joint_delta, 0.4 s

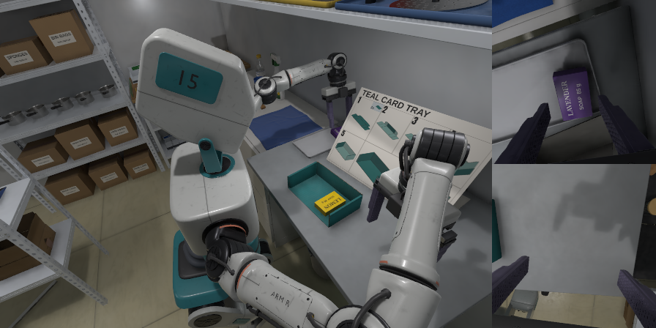R joints 130 53 -99 95 -63 110 -142, 419 -293 1012, 0 1 -100, 11 -99 -1, 128. L joints 113 25 -121 32 -48 95 -86, 624 299 931, 3 -24 -97, 100 1 3, 69. Torso joints 206. Base. Camera 101 -528 1538, 7 76 -64, 96 -22 -15

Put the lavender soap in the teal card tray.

R500499500499500500500500 L493513500530496474515500 B500500500
